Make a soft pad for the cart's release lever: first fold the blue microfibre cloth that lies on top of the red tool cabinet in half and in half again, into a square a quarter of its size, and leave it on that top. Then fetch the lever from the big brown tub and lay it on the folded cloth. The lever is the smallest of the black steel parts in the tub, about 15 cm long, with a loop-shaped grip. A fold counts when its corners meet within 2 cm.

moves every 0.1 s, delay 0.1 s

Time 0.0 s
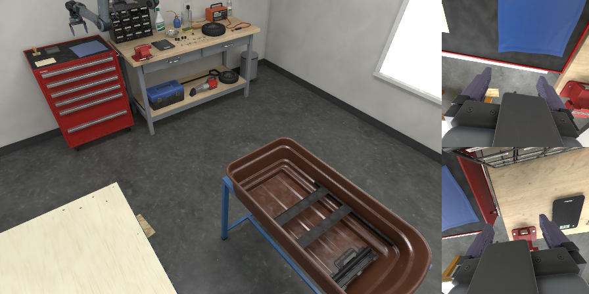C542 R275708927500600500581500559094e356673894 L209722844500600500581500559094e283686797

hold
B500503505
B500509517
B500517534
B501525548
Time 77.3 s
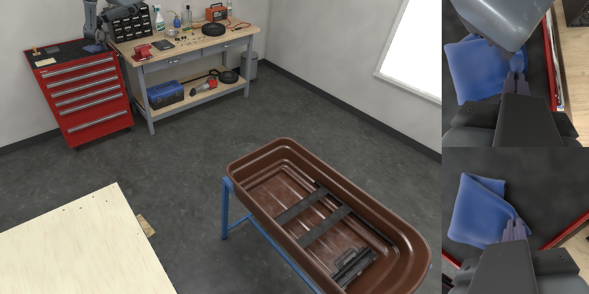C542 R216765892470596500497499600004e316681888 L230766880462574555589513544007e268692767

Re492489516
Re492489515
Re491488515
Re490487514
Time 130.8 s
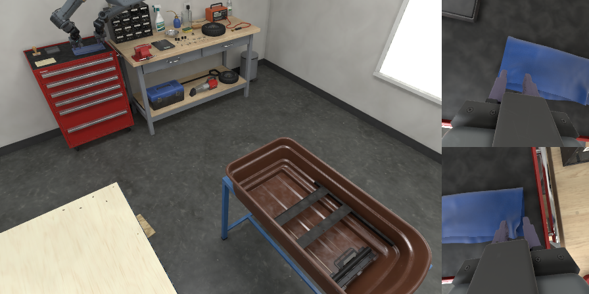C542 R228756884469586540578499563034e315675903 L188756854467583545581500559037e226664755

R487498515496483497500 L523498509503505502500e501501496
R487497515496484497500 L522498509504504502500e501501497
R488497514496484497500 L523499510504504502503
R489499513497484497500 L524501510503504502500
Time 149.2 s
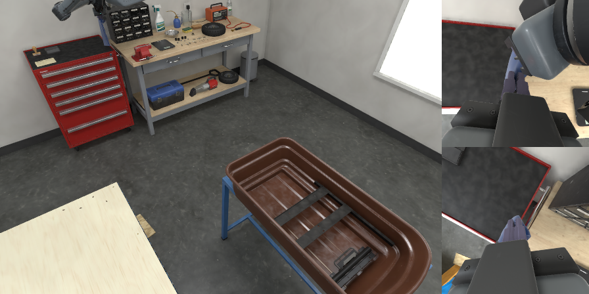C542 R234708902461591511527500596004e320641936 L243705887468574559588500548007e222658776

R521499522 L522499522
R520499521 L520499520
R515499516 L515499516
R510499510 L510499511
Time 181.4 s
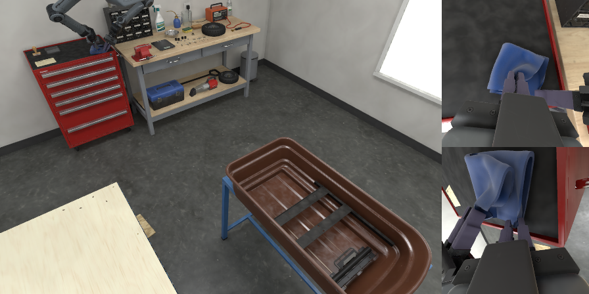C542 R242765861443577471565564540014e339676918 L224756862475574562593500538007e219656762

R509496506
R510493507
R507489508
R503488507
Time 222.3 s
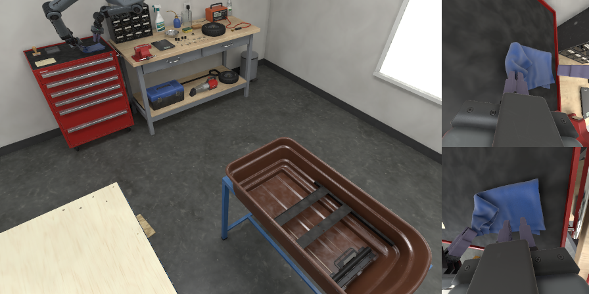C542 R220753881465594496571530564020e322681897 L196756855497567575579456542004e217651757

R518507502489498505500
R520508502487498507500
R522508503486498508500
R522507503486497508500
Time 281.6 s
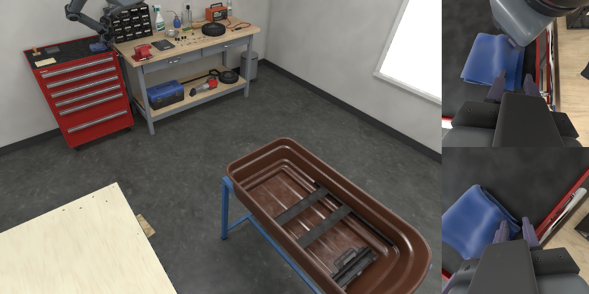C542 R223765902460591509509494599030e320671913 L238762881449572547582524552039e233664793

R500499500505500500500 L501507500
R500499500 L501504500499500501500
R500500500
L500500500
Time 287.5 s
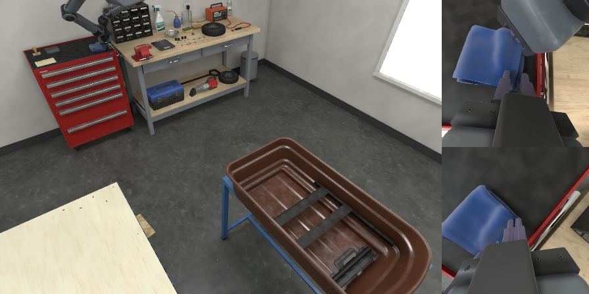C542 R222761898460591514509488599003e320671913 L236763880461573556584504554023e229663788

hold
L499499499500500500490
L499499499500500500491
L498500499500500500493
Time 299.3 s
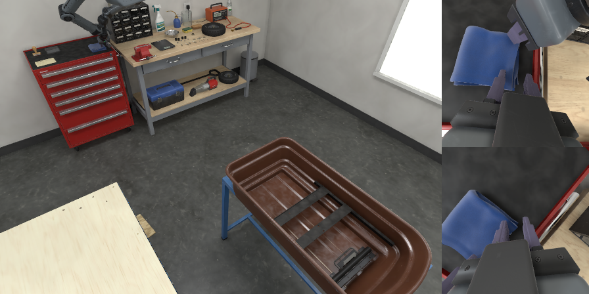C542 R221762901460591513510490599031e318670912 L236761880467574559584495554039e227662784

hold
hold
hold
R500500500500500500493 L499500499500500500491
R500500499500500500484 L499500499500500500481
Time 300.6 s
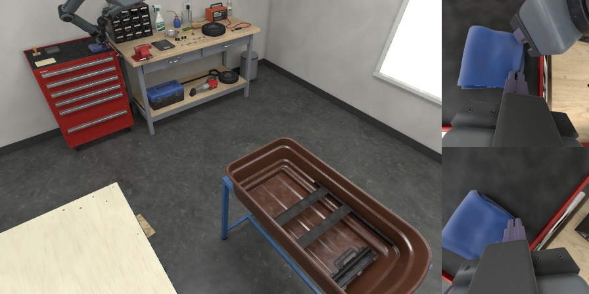C542 R220763898460591513510490599002e317671911 L234762878467574559584495554004e226662782

L498500499
hold
hold
hold
R498496499 L499496500
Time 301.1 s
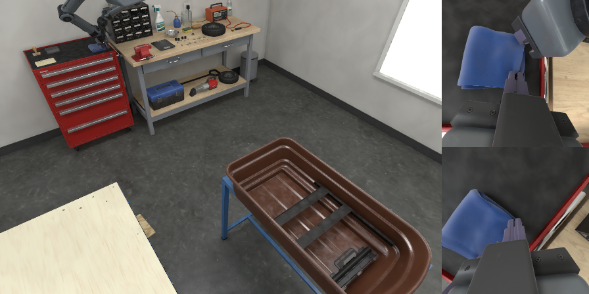C542 R220763898460591513510490599002e317671910 L233762878467574559584495554004e226662782

R497491499 L498491500
R495486500 L497487500
R495484500 L498484502e492490498
R496484501500499500500 L498484503
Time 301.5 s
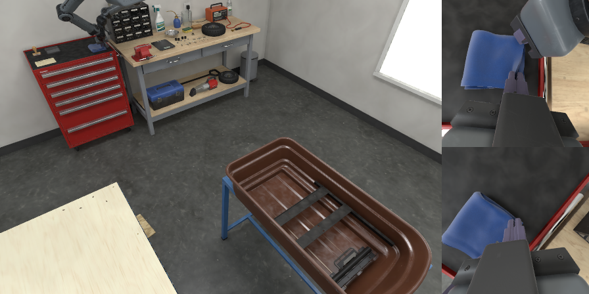C542 R219760897460591513510490599002e317670911 L232759877467574559584495554004e224660781

R497485501 L500485504
R499489501 L503488504
R499493500 L502492503
R499496501 L501496502
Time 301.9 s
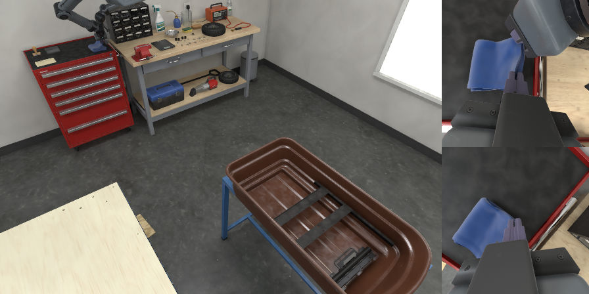C542 R218753898460591513509490599002e317669913 L232753879467574559584495554004e222657780

hold
hold
hold
R501504500 L501505499
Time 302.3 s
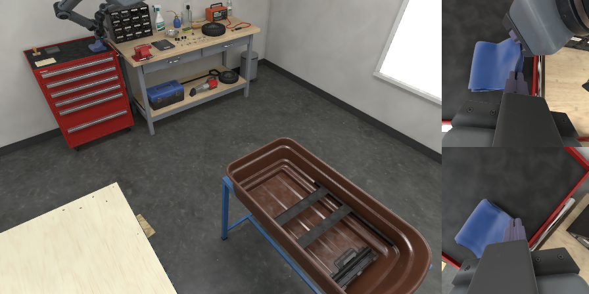C542 R218752898460591513509490599002e317669913 L233751879467574559584495554004e222657780

R503509500e500499500 L502510499501500498500
R504514499 L503513500502500497500
R502516500500501500500 L503514501502500498500
R502515500 L503515500
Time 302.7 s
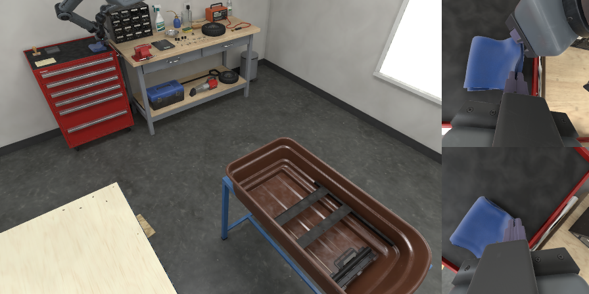C542 R219757898460591513509490599002e317669913 L233756879469574560584492554004e223659780

R502513500 L502513499e505505505
R501511500 L501510499e503503505
R501508500 L500507500
R501504500 L500505500500500499500
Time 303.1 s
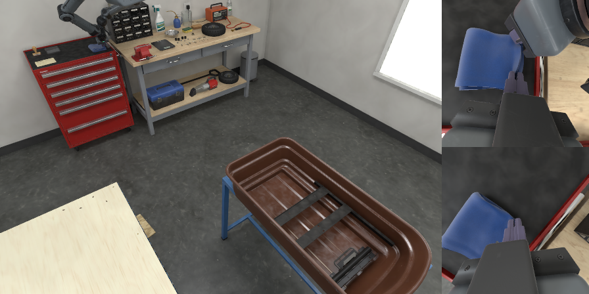C542 R219763898460591513510490599002e316671910 L234761879469573561584491554004e226661782

L500502500
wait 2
R500500501500500500511 L501500500500500500510
R500500501500500500520 L501500500500500500520
R500500503 L503500501
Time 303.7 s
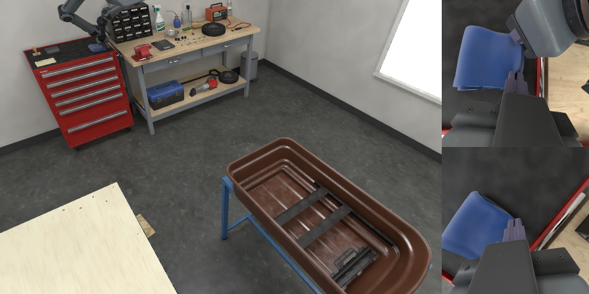C542 R219763898460591513510490599002e316671910 L234762879470573561584490554004e226662782

R500499504500500500526 L504499502500500500522
R501499505 L504499503
R501499504 L503500503
R501500504 L503500502
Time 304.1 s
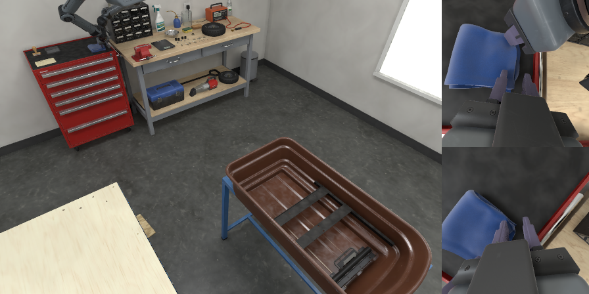C542 R219763900460591513510490599032e317671911 L236762880470574561584490554033e227662783

R500499504 L503498502
R500495502 L502494502
R500490501 L501490501
R501484501 L499486500
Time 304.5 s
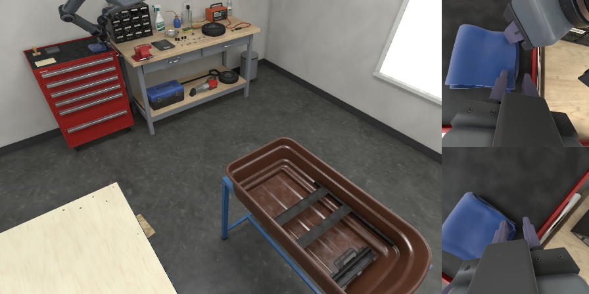C542 R220762901460591513510490599032e317670912 L237761881470574561584490554033e227662783

R503480502 L500485500e493491497
R504484503 L500489500
R503490503 L500493501
R502496501
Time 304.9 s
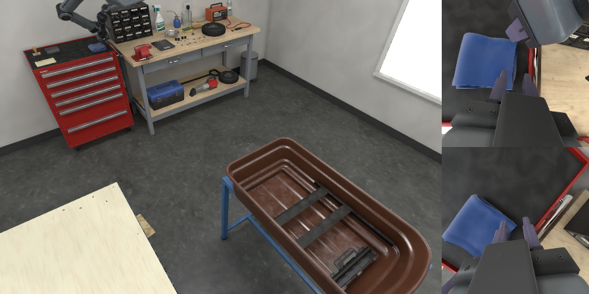C542 R221754902460591513510490599032e320669915 L237755881470573561584490554033e224659782

hold
hold
hold
R502494499 L499494497
R505487499 L498487494
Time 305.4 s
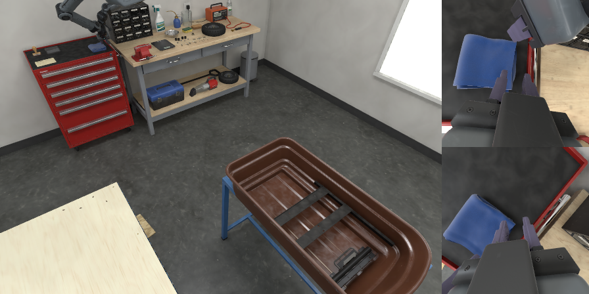C542 R221753902460591513510490599032e320669916 L237754881470573561584490554033e224659782

R510479499e511496512 L495479488499500500500
R516474499499501501500e515496515 L493475481498499500500
R521474500499503502500 L489476471497496499500e485483473
R527478499499505501500 L487480463496494498500e487484469
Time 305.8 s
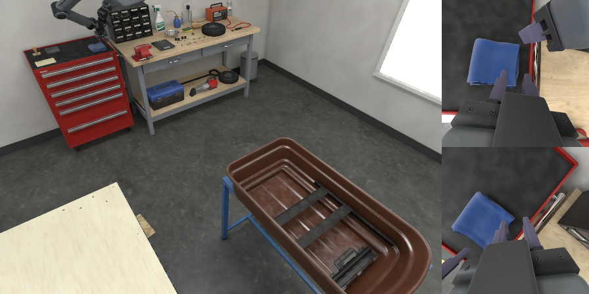C542 R226744902459591513510491599032e325667921 L235746875469574559583491554033e219655775

R531480499498506502500 L486483459495494498500e490486465
R532481500498506502500 L486484457494494498500e493487464
R534481501498507502500 L486485456494493498500e495486464
R532481500498507502500 L484485455494492498500e497486465
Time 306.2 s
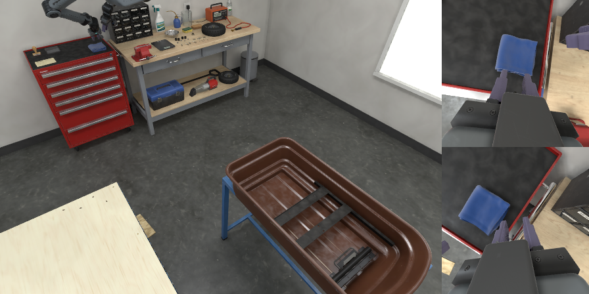C542 R239735902458590514519493598032e338667927 L230737858467579551578493562033e215648759

R533482500498507502500 L485486455494493498500e498485466
R533482501498507502500 L485485456494493498500e500485468
R532482500498506502500 L486485457494493498500e501484471
R529483500498506502500 L487487460494493498500
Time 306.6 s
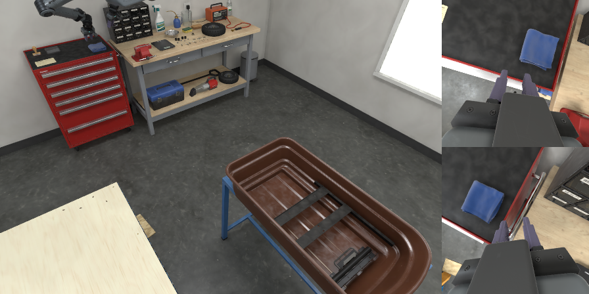C542 R253726902456588516529497596032e350666931 L223730838464584540571496571033e214641744

R522488500498504502500 L489490469495495499500
R515493500499503501500 L493494480496497499500
R507496500 L497498490
hold
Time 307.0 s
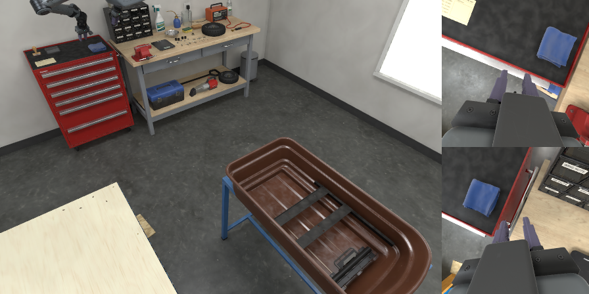C542 R264720902455587517536500593032e359664933 L219725824464588532565500576033e215636735

hold
hold
hold
B496501501
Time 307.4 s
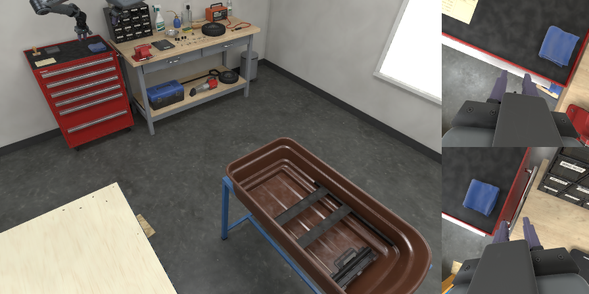C542 R264720903455588517536500593032e359664933 L219725823464588531565500576033e215636734

B490503502
L501500499 B482505503
B475507504
B469509505
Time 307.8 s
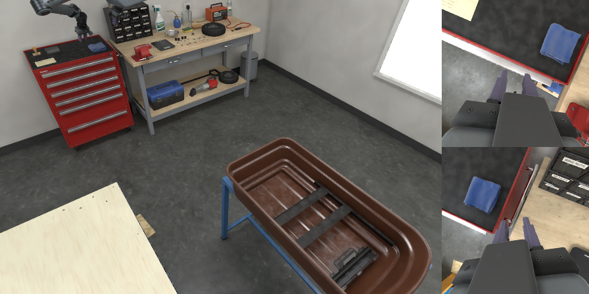C542 R265720900455588517536500593032e361664930 L221725820463588531564500576033e218636730

B462511506
B456512507
B451513508
R501500500 B447514509
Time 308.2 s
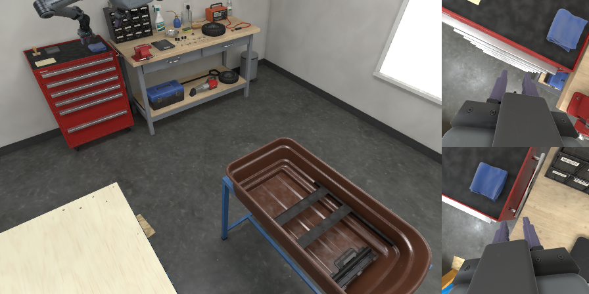C542 R274720887455588516534500594032e370664918 L231725807463588530563500578033e231636716

B443516510
B439517510
B436518510
B434518511
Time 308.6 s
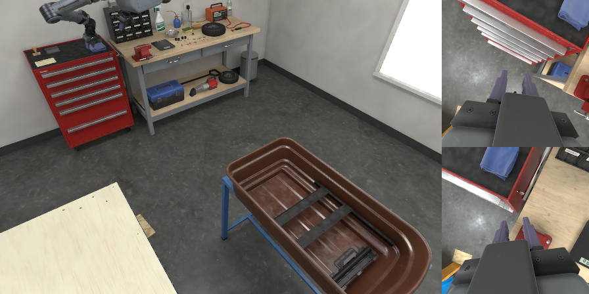C542 R292720864454588515531500595032e385664899 L251725782462588529561500580033e252636693

B433518511
B433518511
B433518511
B434518511
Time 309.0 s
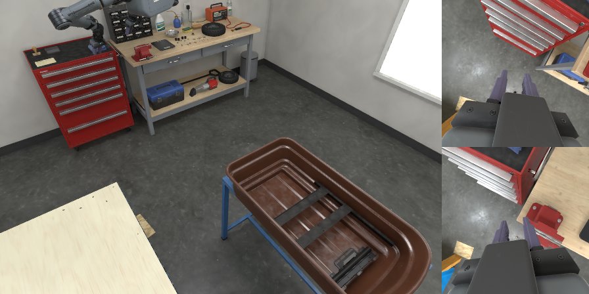C542 R308720843454588513528500596032e403664878 L270725760461588528558500581033e277636668

B436518511
B439517510
B443515510
B447514509
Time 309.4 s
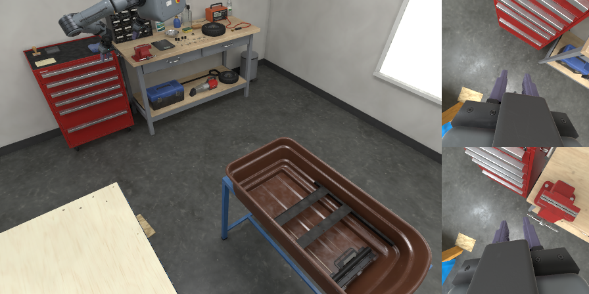C542 R330720817453588512525500597032e420664858 L295725732460588526555500583033e302636644

B451514508
B456512507
B463510506
B469509505
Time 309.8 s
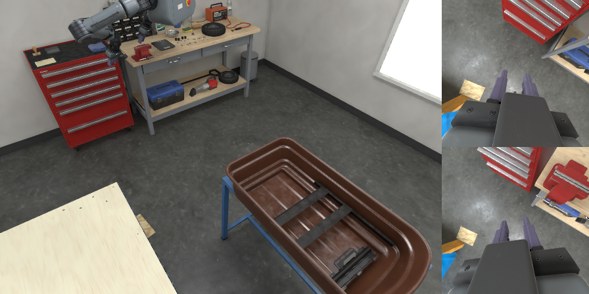C542 R344720801453588511522500597032e434664844 L310725716460588525553500585033e322636626

B476507504
B482505503
B489503502
hold
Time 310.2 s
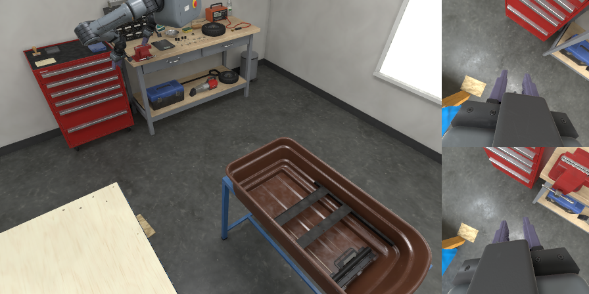C542 R353720791453588510521500598032e442664836 L322725705459588525552500585033e332636617

B497503503
B492507507
B485511511
B478515515
